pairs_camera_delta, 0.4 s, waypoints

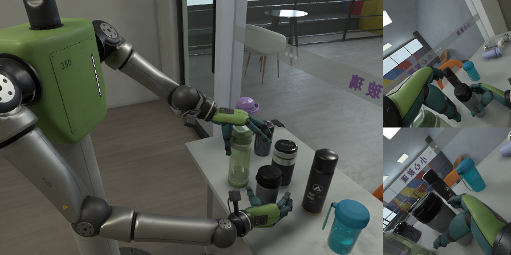R 235 202 846, 28 -35 90, 96 12 -25, 96, tips 15 -11 123, 21 105 124, 4 106 125, -13 106 122, -28 103 103. L 159 52 781, 45 81 37, -88 32 34, 96, tips 15 12 123, 21 -106 124, 4 -106 125, -12 -107 122, -27 -101 104. Camera 716, -2 -85 -52

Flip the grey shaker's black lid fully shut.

R: position x=-21 y=+12 z=-73 rotation rx=+0.4 ry=+0.7 rz=+0.6 thumb thumb_x=+0 thumb_y=-1 thumb_z=+0 index index_x=+0 index_y=+1 index_z=+0 middle middle_x=+0 middle_y=+1 middle_z=+0 ring ring_x=+0 ring_y=+0 ring_z=+0 little little_x=+0 little_y=+2 little_z=-1 | L: position x=-16 y=-22 z=-2 rotation rx=+1.6 ry=+3.6 rz=+1.2 thumb thumb_x=+0 thumb_y=+0 thumb_z=-1 index index_x=+0 index_y=+0 index_z=+0 middle middle_x=+0 middle_y=+0 middle_z=+0 ring ring_x=+0 ring_y=+0 ring_z=+0 little little_x=-1 little_y=-3 little_z=-2
